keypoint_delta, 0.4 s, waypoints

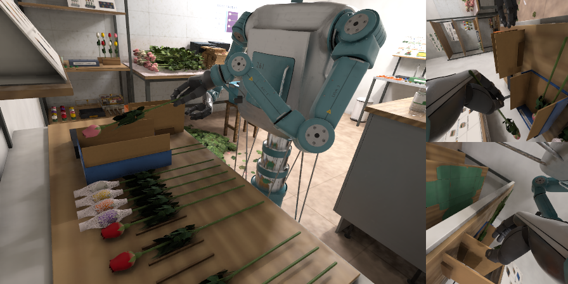R -71 330 940, -81 26 -52, 55 4 -84, 29, tips 15 24 124, 21 68 125, 4 69 125. L -97 212 706, -70 56 -44, 53 0 -85, 0, tips 14 -43 123, 21 -52 125, 4 -50 125. Base. Camera 1219, 3 43 90, 100 -7 0

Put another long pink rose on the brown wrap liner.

R500500500503500496498500504t500500500i500500500m500500500 L472499547499500500499500500t503484493i499510495m501504498
